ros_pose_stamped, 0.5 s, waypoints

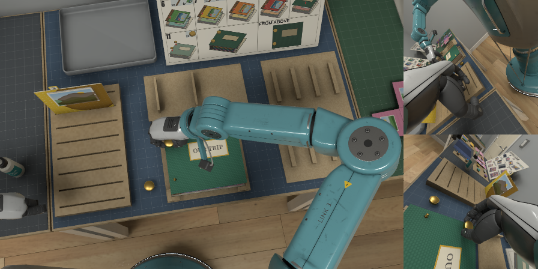R 474 -104 56, -1 0 -100, 36 93 0, 15, tips 16 31 124, 24 60 125, 6 62 125. L 345 227 93, 0 0 -100, -1 100 0, 23, tips 16 -20 106, 17 -73 107, 6 -44 74. Base. Camera 199 -143 979, 29 -4 -95, -14 -99 0
right_pose: {position: {x: 0.4740, y: -0.1038, z: 0.0563}, orientation: {x: -0.184, y: -0.983, z: 0.001, w: 0.003}}
right_gripper: {position: 0.0149}
right_thumb: {thumb_x: 0.0157, thumb_y: 0.0312, thumb_z: 0.1237}
right_index: {index_x: 0.0242, index_y: 0.0604, index_z: 0.1246}
right_middle: {middle_x: 0.0055, middle_y: 0.0618, middle_z: 0.1250}
left_pose: {position: {x: 0.3453, y: 0.2268, z: 0.0933}, orientation: {x: 0.005, y: -1.000, z: 0.000, w: 0.001}}
left_gripper: {position: 0.0231}
left_thumb: {thumb_x: 0.0162, thumb_y: -0.0203, thumb_z: 0.1064}
left_index: {index_x: 0.0165, index_y: -0.0730, index_z: 0.1073}
left_middle: {middle_x: 0.0065, middle_y: -0.0438, middle_z: 0.0739}
base: {forward: 0.0000, left: 0.0000, turn_left: 0.000}

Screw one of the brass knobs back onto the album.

right_pose: {position: {x: 0.4735, y: -0.1041, z: 0.0557}, orientation: {x: -0.473, y: -0.881, z: 0.002, w: 0.002}}
right_gripper: {position: 0.0001}
right_thumb: {thumb_x: 0.0175, thumb_y: 0.0531, thumb_z: 0.1152}
right_index: {index_x: 0.0221, index_y: 0.0503, index_z: 0.1207}
right_middle: {middle_x: 0.0056, middle_y: 0.0494, middle_z: 0.1196}
left_pose: {position: {x: 0.3452, y: 0.2266, z: 0.0936}, orientation: {x: 0.005, y: -1.000, z: 0.000, w: 0.000}}
left_gripper: {position: 0.0232}
left_thumb: {thumb_x: 0.0163, thumb_y: -0.0199, thumb_z: 0.1068}
left_index: {index_x: 0.0164, index_y: -0.0729, index_z: 0.1072}
left_middle: {middle_x: 0.0065, middle_y: -0.0439, middle_z: 0.0734}
